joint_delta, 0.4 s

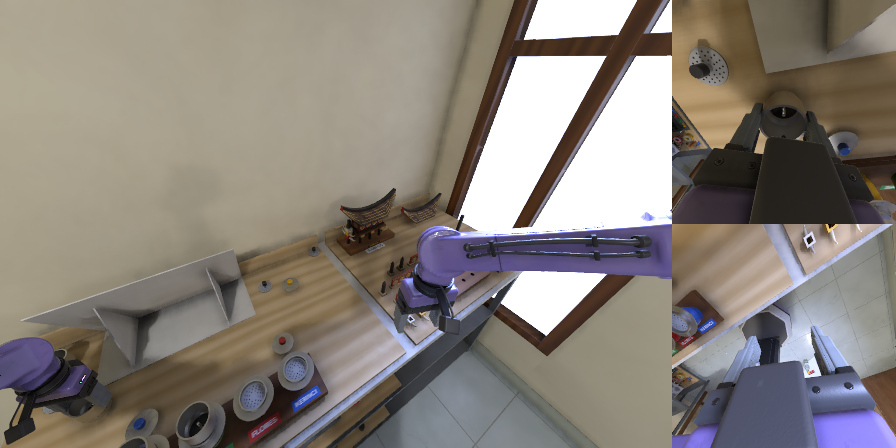R joints 164 41 18 129 -33 -70 63, 391 -242 245, 0 0 -100, 0 -100 0, 74. L joints 128 79 25 91 -63 -73 28, 436 524 55, 0 0 -100, 2 -100 0, 59. Torso joints 763. Base. Camera 136 -16 715, 80 -14 -58, -18 -98 0

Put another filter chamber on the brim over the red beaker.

R500500500499500500500500 L651585527559526268606487 B500500500
